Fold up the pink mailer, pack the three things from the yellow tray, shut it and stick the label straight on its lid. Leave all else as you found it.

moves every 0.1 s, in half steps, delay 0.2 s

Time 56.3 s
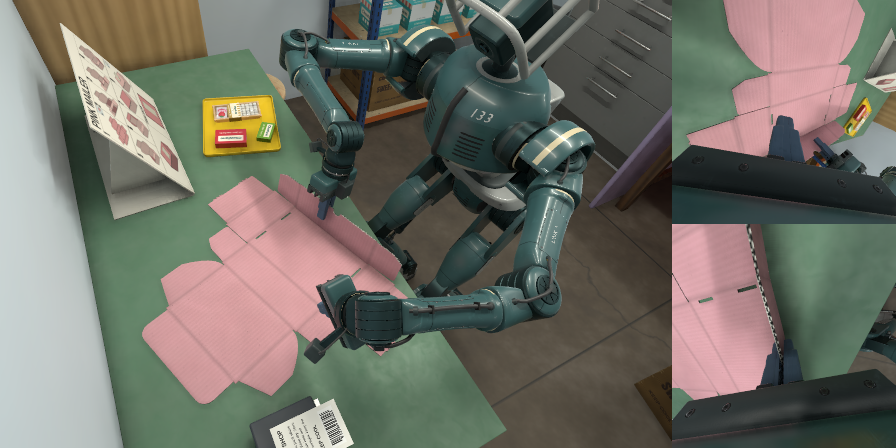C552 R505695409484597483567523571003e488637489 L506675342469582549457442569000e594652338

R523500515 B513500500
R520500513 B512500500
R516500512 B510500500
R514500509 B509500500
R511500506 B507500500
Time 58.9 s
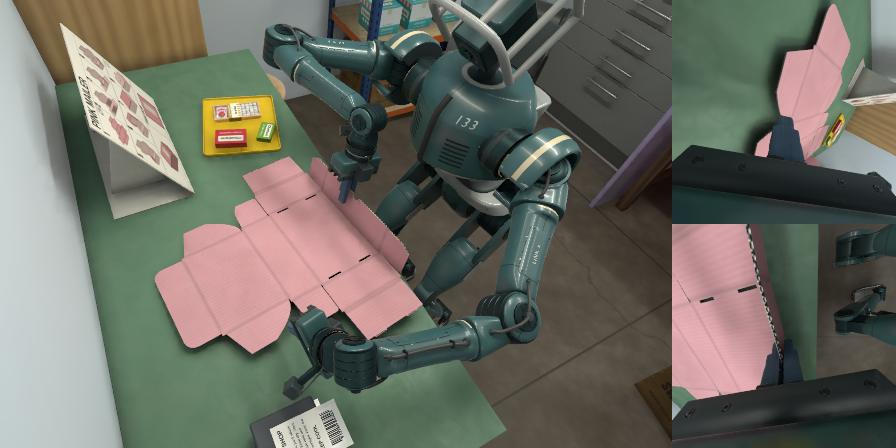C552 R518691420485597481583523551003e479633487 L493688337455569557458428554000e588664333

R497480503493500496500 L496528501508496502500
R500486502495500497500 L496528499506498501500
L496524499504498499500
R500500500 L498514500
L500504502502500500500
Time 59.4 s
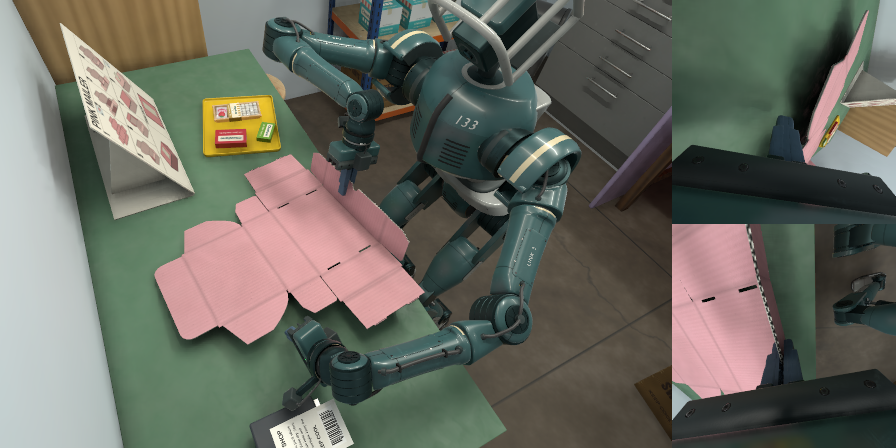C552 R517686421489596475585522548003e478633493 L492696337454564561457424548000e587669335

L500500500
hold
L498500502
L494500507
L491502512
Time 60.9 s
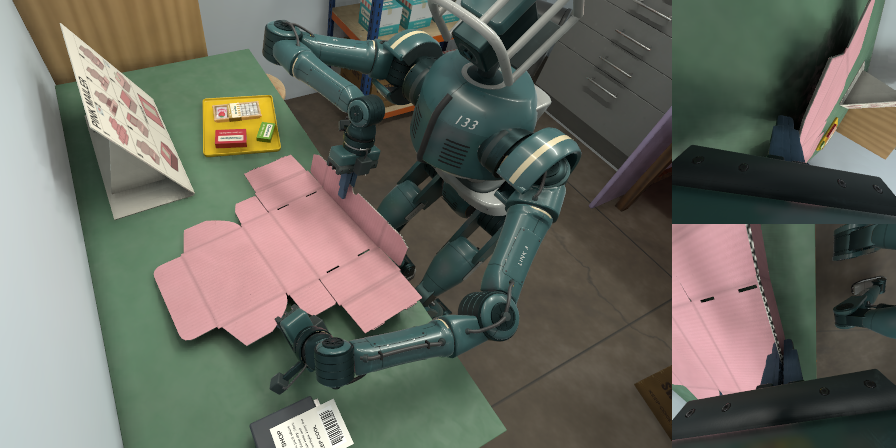C552 R517689421486597479584523549003e478633490 L486699345454564562456423547000e583670337

R503522495509498506500
R505516497507498506500
R502510498505498503500
hold
hold
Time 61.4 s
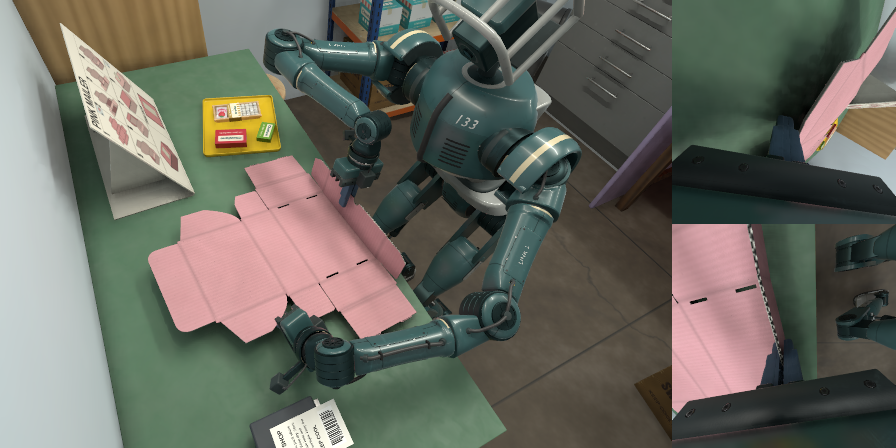C552 R518695420481597487583524550003e480634481 L486699345453564561456423546000e584670337

hold
hold
hold
R504500501
hold
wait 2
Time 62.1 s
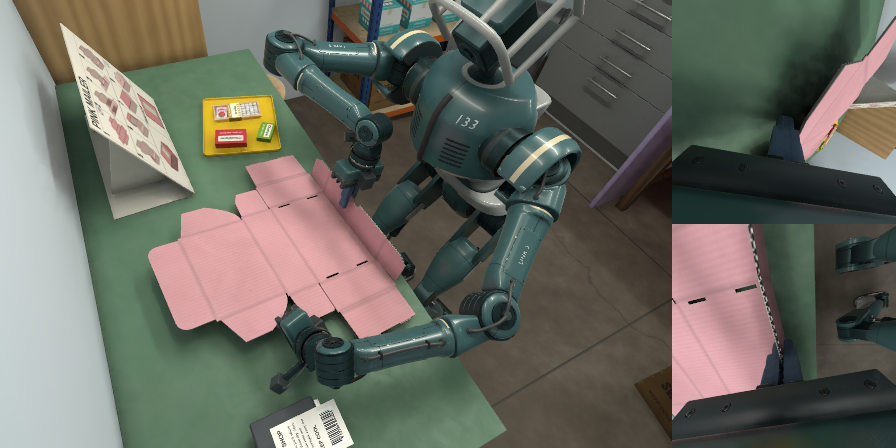C552 R518696420480597488583523551003e480634481 L486699345453564562456423546000e584670337

R500500500500498500515
R500500500500498500525
R503496503
R507488506500500500513
R511474506
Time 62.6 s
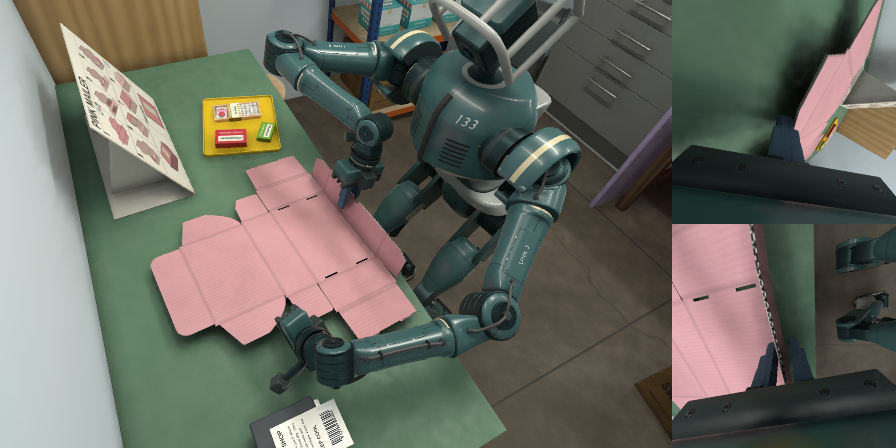C552 R518696420480597487583523551023e480634481 L486699345453564561456423546000e584670337

R510462508500498500500
R507460506500492502500e504470509
R500464502497486505495
R496468499494480507500
R494472501492476508495
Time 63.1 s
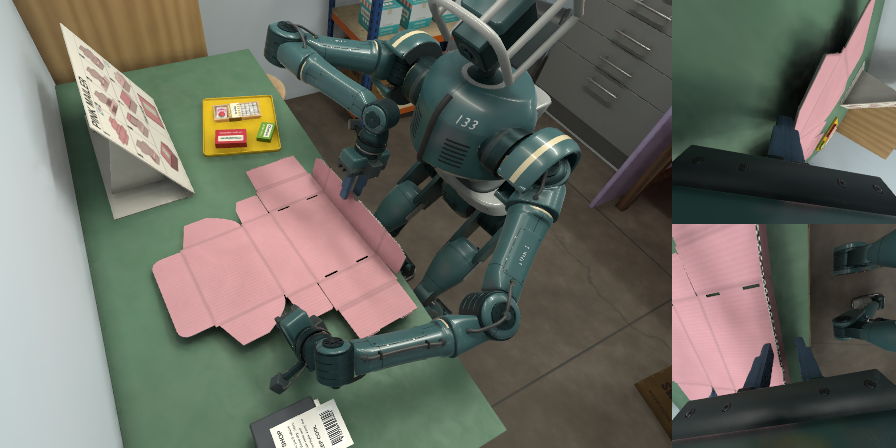C552 R521686421479597485579526555027e481627482 L486699345453564562456423546000e583670337

R492478500492476510500
R492486500492474510497
R490494500492472510500
R488500499492472510496
R488500497492472510500
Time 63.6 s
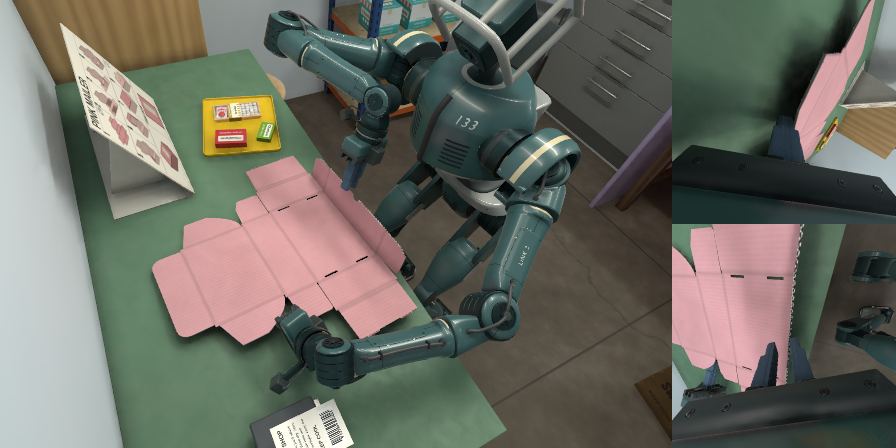C552 R519681421476593473563536569019e480626487 L486699345453564562456423546000e584670337

R487500495492470510497
R485502495491470512500
R485502495489470512497
R485502495489470512500
R485502495491470512500
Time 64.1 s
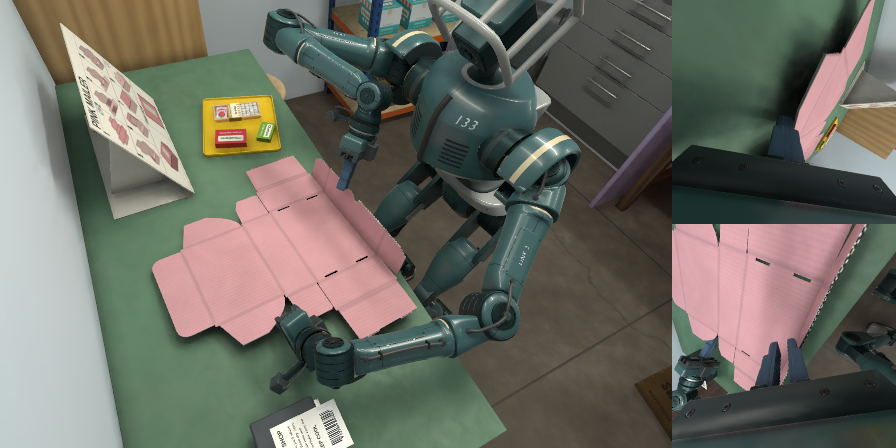C552 R515681419476587457535549580007e478630499 L486699345453564562456423546000e584670337

R485502495491468512500
R484502497489468512493
R484502499489468512500e505514552
R486502499489468512500
R488504499489470512500
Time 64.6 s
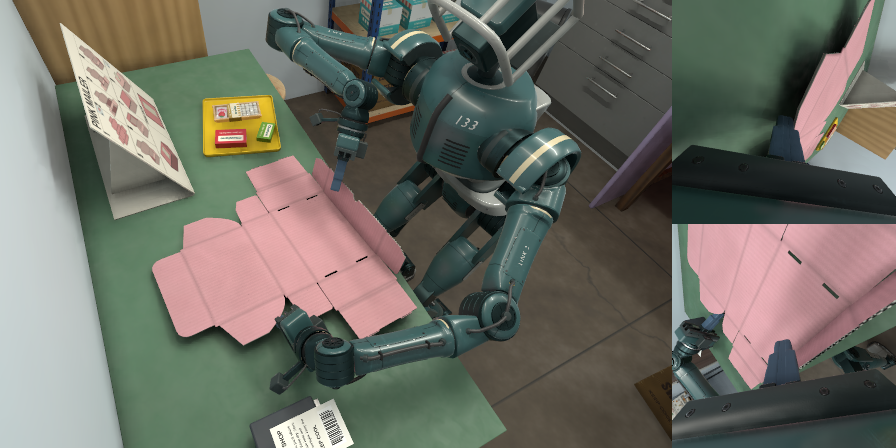C552 R511681417480580444507558581000e478635509 L486699345453564562456423546000e584670337

R487506503492470510500
R487506505492470510500
R484506509489470512500
R485508511489470512500
R487510512492470510500
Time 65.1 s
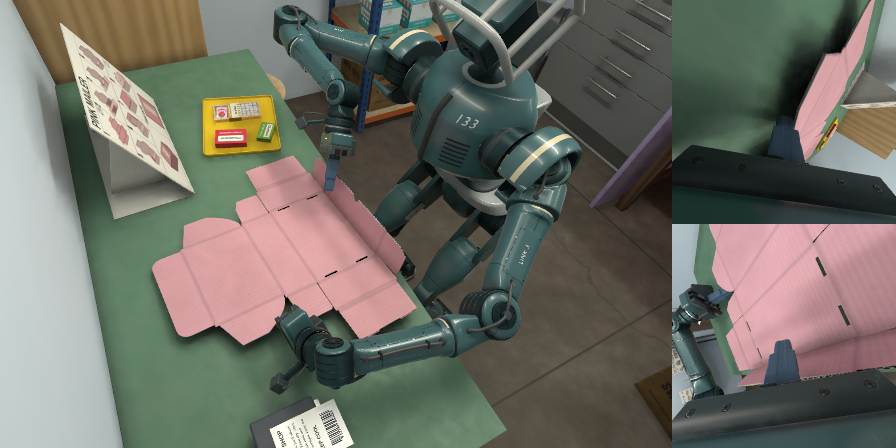C552 R508682417490573432477564573000e481639523 L486699345453564562456423546000e584670337

R488510510492470510500
R488512508491470512500
R489512506491472512500
R489514504492472510500
R489514502492474510500
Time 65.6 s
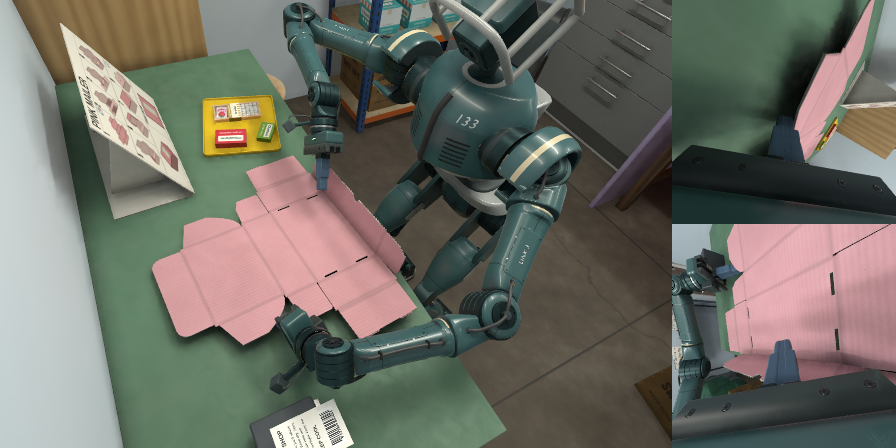C552 R505684420503566425451566557000e486643536 L486699345453564562456423546000e584670337

R494518499492476508500
R498524489497486505500
R501530478
R507534469
R509534469
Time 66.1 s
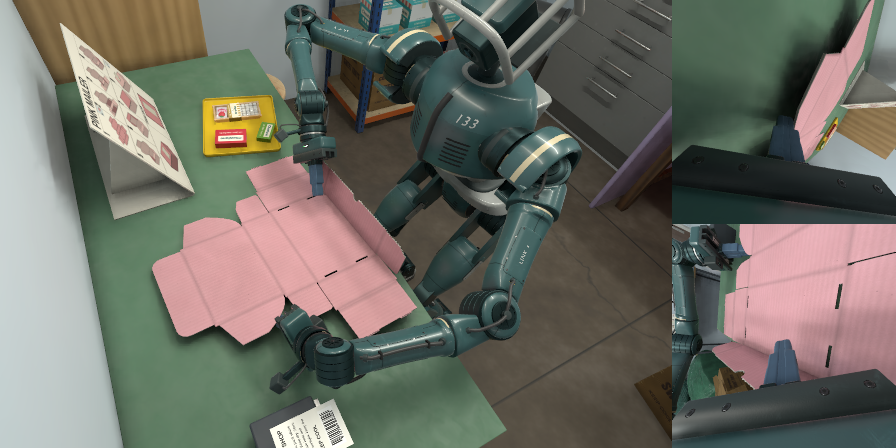C552 R504690418512562423437565543000e487645538 L486698345453564561456423547000e584670337

R506522481
hold
hold
hold
hold
hold
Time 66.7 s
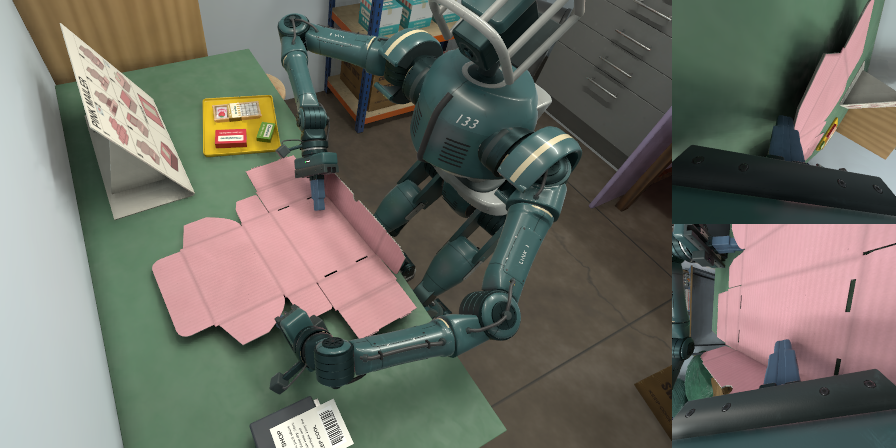C552 R506695413512563423437565543000e484648530 L486699345453564561456423546000e584670337

R498500500
hold
R498500500
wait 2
R500504500
R500510500
R500514500
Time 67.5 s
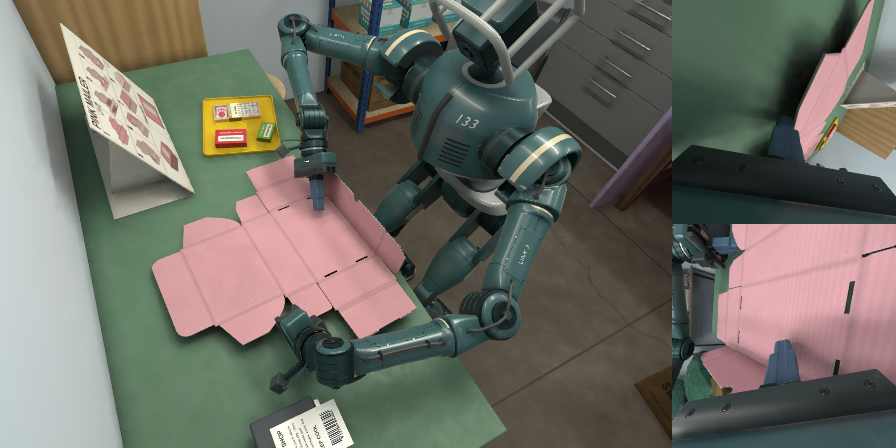C552 R505695413512563423437565543000e484648530 L486699345453564561456423546000e584670337

R498516500e499502496
R498514500
R498514500 L498500500
R498516500 L495498503
R498514500 L491494504
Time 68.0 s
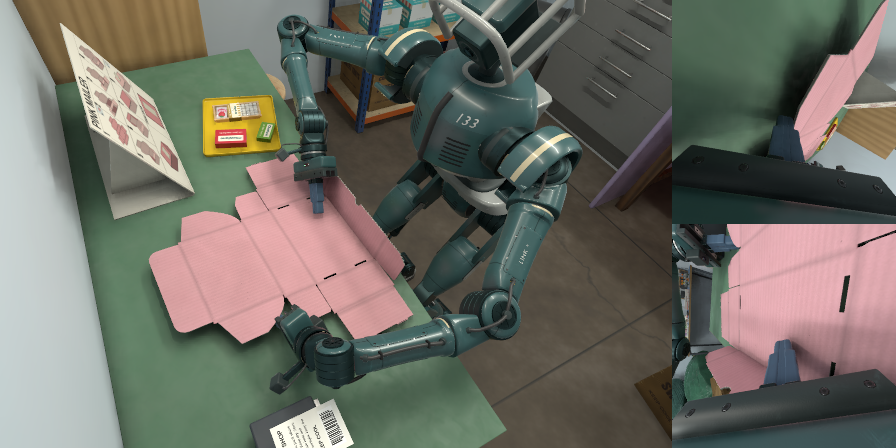C552 R505698413512562423437565543000e483649530 L486698345453564561456423546000e583669337

R500512500 L490490506
L491488504
R502510498502498500500 L493490505
R502510498
hold
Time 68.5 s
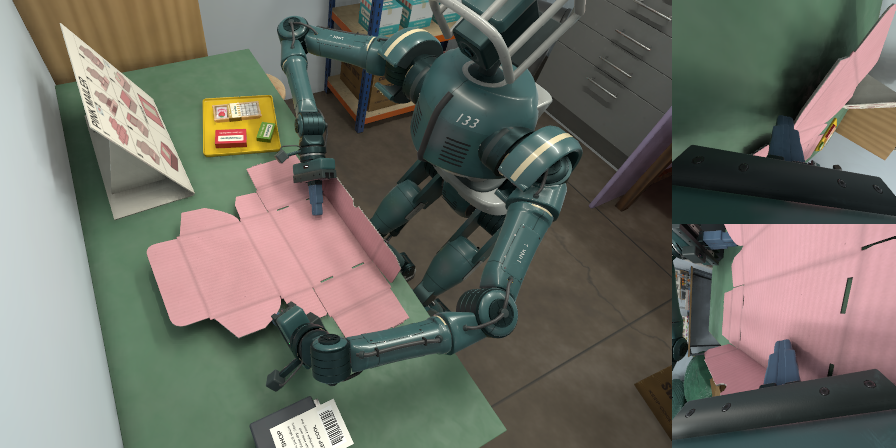C552 R504700413512562422437565542000e484650530 L484697346453564561456423547000e582668338

hold
L487494501504510509500
L479490502508520518500
L483480504512518519500
R504510501502500498500 L493470505513510517500
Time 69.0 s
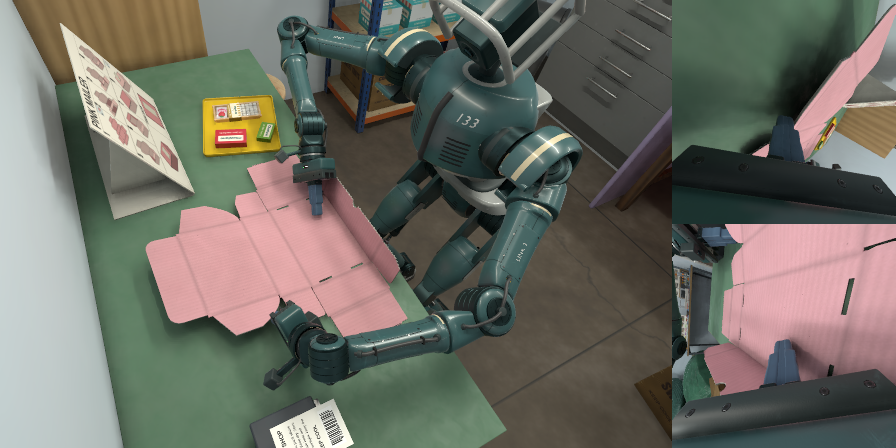C552 R504700413512562422436565542000e483650530 L483696346454562563459422547000e580668339

L498460508513506517500
L502458509513506517500
L507454514511506517500
L513452515507506516500
L522454519500506510500
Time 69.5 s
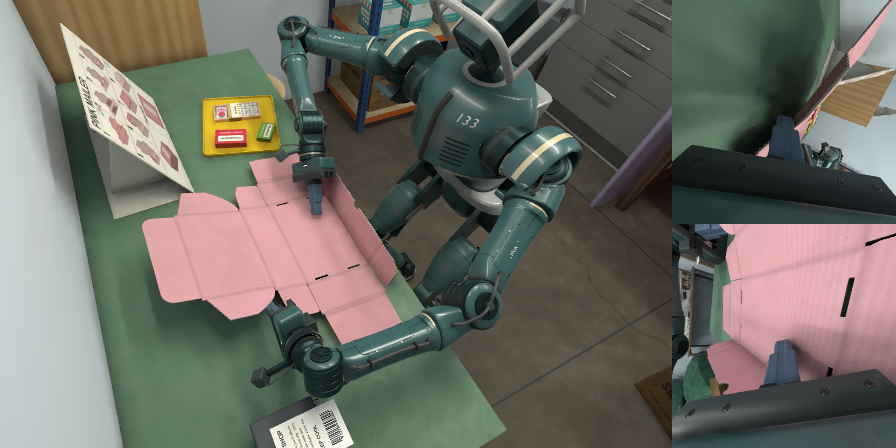C552 R504699413511561422437565542000e484650530 L481688348452546575479412541000e576668341

L533458519496504507500
L538462523497504503500
L538466521498504500500e542498478
L526482514
L509498504
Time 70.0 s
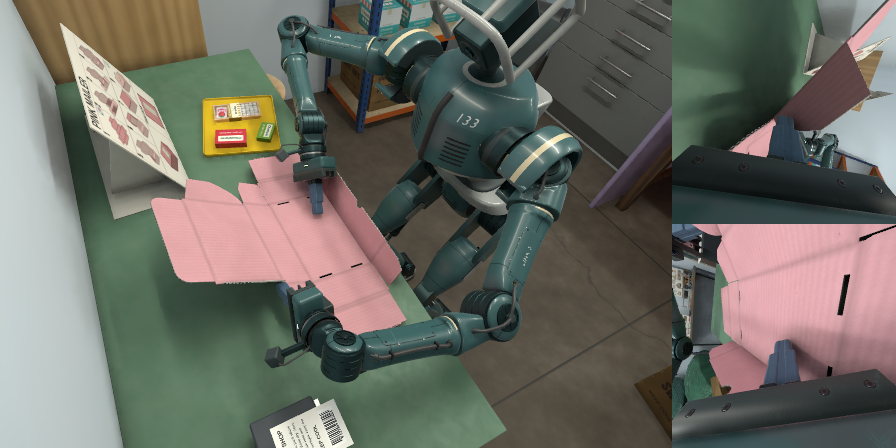C552 R505699413512561422437565541000e483650530 L489675354452542577489410543000e587670335

L500502500
hold
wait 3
L498502498
hold
L498502500
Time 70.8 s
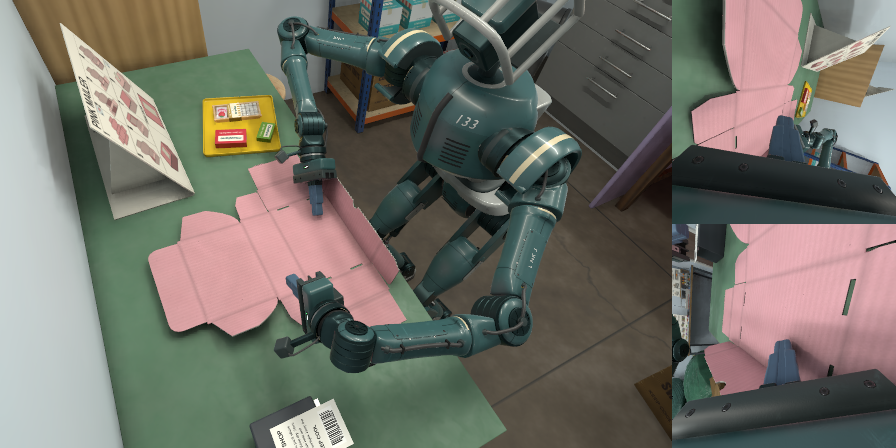C552 R505700413512562422437565542000e484650530 L492674355453543577489410543000e588670335

hold
hold
L492510480496494501514
L484518460492490500513
L478524452490486500500
L474528458489486502509
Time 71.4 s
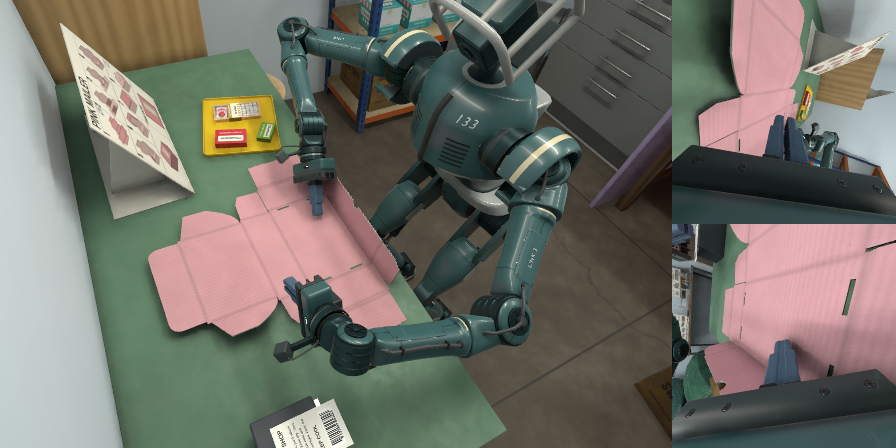C552 R505700413512562422437565542000e483650530 L490675352450544575488411544009e588670335

L475532464489484502500
L476534470488484499508
L478540477490486500500
L478544487492488500497
L478546499
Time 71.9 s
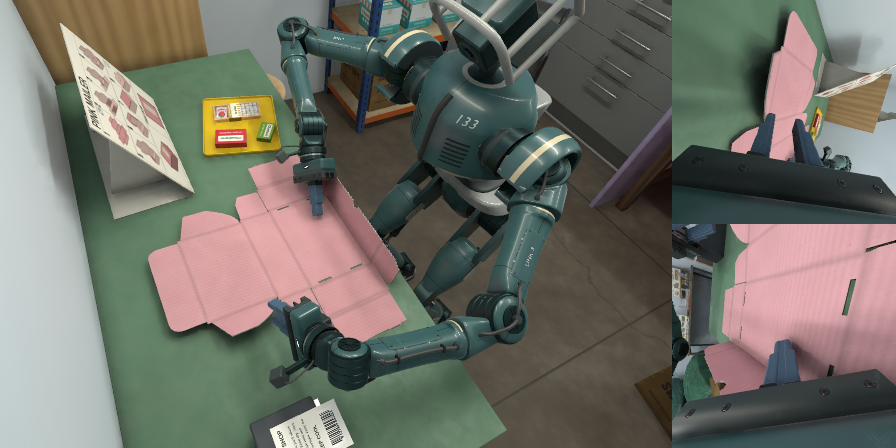C552 R505700413512562422437565542000e483650530 L484683342441551562482416551026e586670335

L475542511498498500492
L473534521
L472526527500498500497e483504513
L471520529
L474514527
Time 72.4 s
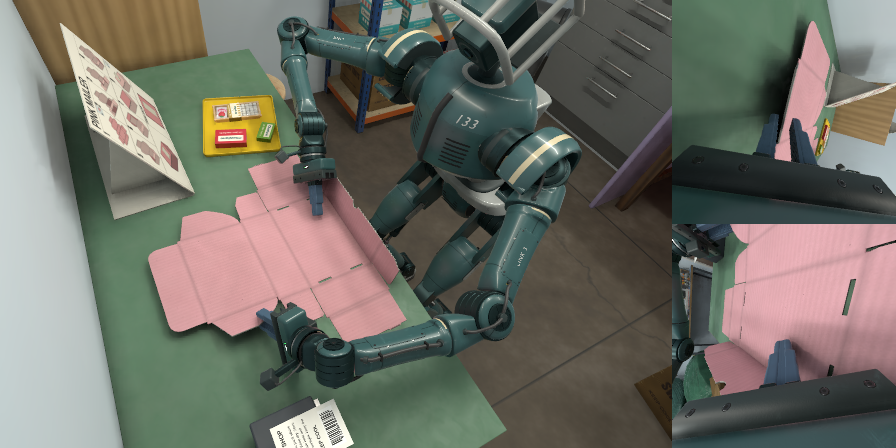C552 R505700413512562422437565542000e483650530 L476695345438553558479418553015e582673339

L484510517
hold
hold
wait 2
L498500500500500500493
L498498500500500500486
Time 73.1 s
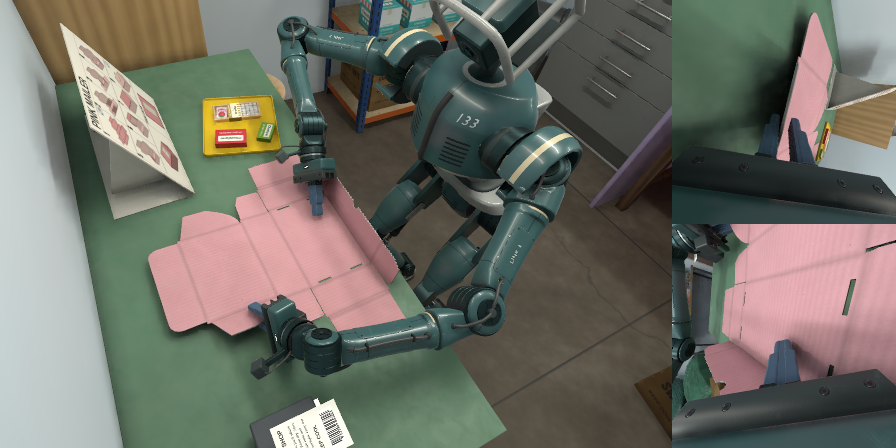C552 R505700413512562422437565542000e483650530 L473697349438553558479418553015e579674341

hold
hold
hold
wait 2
L500498500500500502500
L502488500497500514500
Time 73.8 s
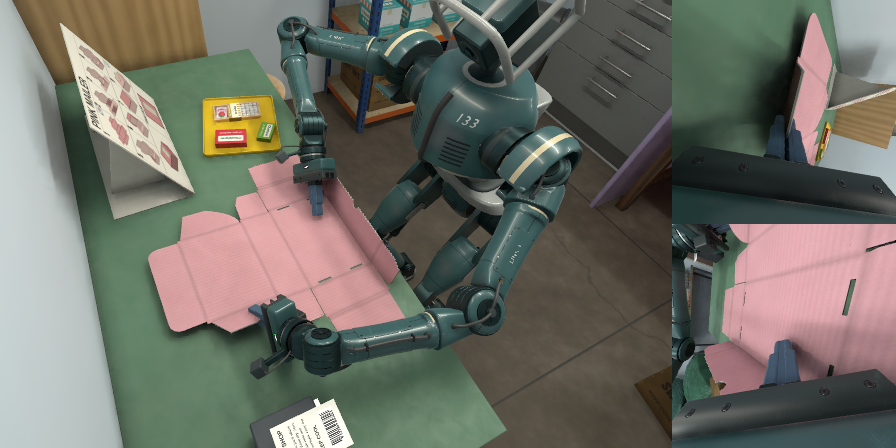C552 R505700413512562422437565542000e483650530 L473696349438553558479418553003e579674341

L503476503493500525500
L507470504489500530500
L509468506491502531500
L509470506491502531500
L509472506491502531500
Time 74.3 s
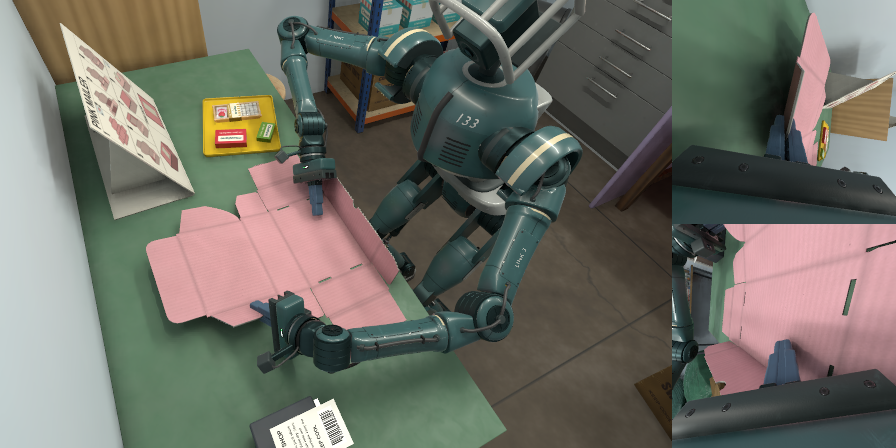C552 R505700413512562422437565542000e483650530 L474692350430545556493418557003e585677340

L511472506492504529500
L513472507492506529500
L516472510490508528500
L520472513490510528500
R500510500 L521474515488514528500e516512503
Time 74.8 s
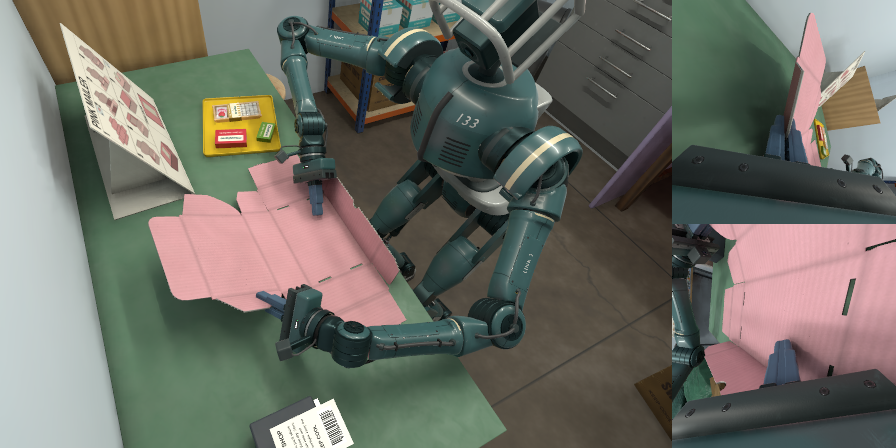C552 R505700413512562422437565542000e483650530 L477684351421529554517425564003e593683339

L523476515488518526500
L525476516489520524500
L525478518489520524500
L525480518487520524500
L525484516485518523500
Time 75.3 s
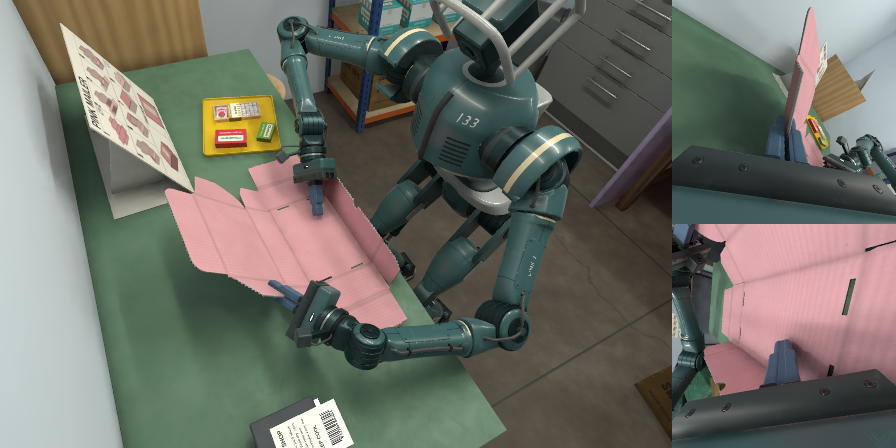C552 R505700413512562422437565542000e483650530 L484677354421514560541440568003e597688341

L527484516485518523500
L525486516486518519500
L516492512489512512500
hold
hold
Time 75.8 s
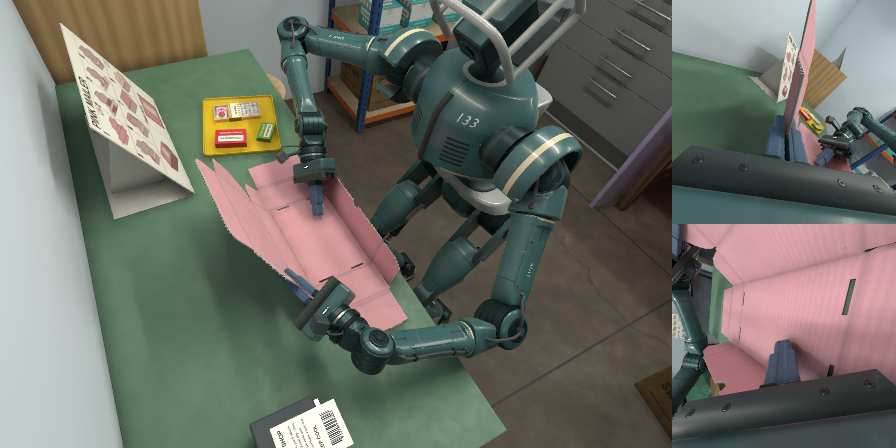C552 R505700413512562422437565542000e483650530 L491672358428504570563460567003e598691343

hold
L513498507490508506515
L526492514484514517504
L530490515481516520500
L529492517481516520500
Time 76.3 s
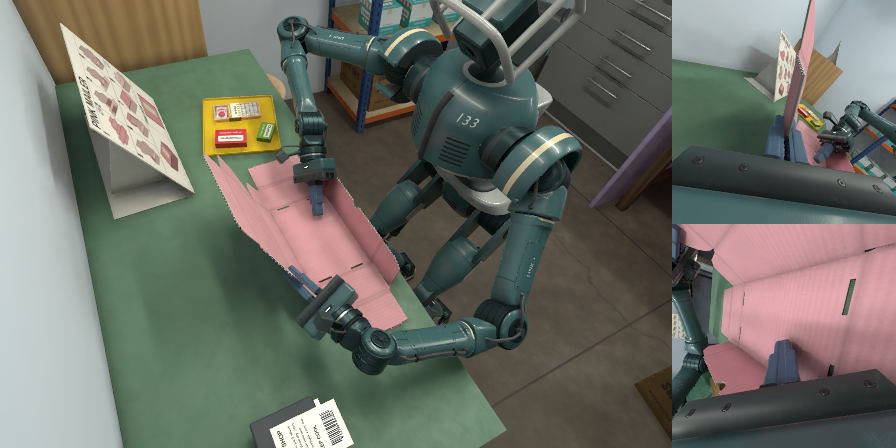C552 R505700413512562422437565542000e483650530 L493671359431503572567466566009e599691343

L527494518481516520500
L527496518481516520500
L527500518481516520500e505496495
L527502518479516520500
L527504516480516518500
